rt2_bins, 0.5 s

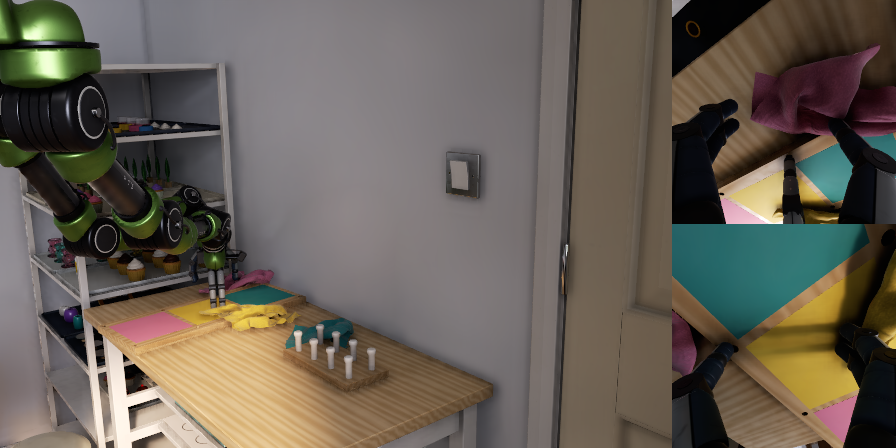R 568 273 811, 0 0 -100, -43 -90 0, 115, tips 0 -66 145, 12 67 145, -12 64 145. L 632 411 829, 0 0 -100, 81 -58 0, 100, tips 0 59 146, 12 -58 147, -12 -58 146. Base. Camera -204 -1303 1383, 59 78 -21, 80 -60 -3

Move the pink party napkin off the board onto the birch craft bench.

0 128 128 128 128 128 128 54 128 128 128 128 128 128 128 128 128 153 118 168 129 120 141 50 128 128 128 128 128 128 128 128 128 128 128 128
